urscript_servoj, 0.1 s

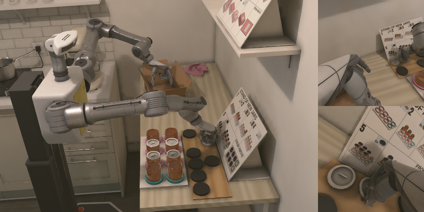R joints 96 13 -109 57 -106 51 -95, 731 74 15, 0 0 -100, 99 -12 0, 3, tips 17 37 122, 19 65 123, 7 47 80, -11 43 71. L joints 93 110 -100 121 -88 36 -134, 500 361 228, 4 -34 -94, -99 -13 0, 55, tips 11 -2 134, 16 -100 136, 7 -47 80, -11 -44 71. Torso joints 717. Base. Camera 539 -1391 1101, -3 86 -50, 100 1 -5
servoj([1.6734, 0.2316, -1.9087, 0.9887, -1.8551, 0.8910, -1.6570]) # right
rq_move(249) # right
set_thumb([0.017, 0.037, 0.122]) # right
set_index([0.019, 0.065, 0.123]) # right
set_middle([0.007, 0.047, 0.080]) # right
set_ring([-0.011, 0.043, 0.071]) # right
servoj([1.6289, 1.9195, -1.7383, 2.1167, -1.5395, 0.6263, -2.3350]) # left
rq_move(119) # left
set_thumb([0.011, -0.002, 0.134]) # left
set_index([0.016, -0.100, 0.136]) # left
set_middle([0.007, -0.047, 0.080]) # left
set_ring([-0.011, -0.044, 0.071]) # left
set_torso([0.717])
set_base([0.000, 0.000, 0.0000])

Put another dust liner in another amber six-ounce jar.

servoj([1.6713, 0.2301, -1.9096, 0.9869, -1.8564, 0.8898, -1.6560]) # right
rq_move(255) # right
set_thumb([0.018, 0.041, 0.123]) # right
set_index([0.019, 0.061, 0.124]) # right
set_ring([-0.011, 0.044, 0.071]) # right
servoj([1.6290, 1.9187, -1.7383, 2.1157, -1.5382, 0.6269, -2.3359]) # left
rq_move(118) # left
set_thumb([0.011, -0.001, 0.134]) # left
set_index([0.016, -0.100, 0.135]) # left
set_base([0.000, 0.000, -0.0001])
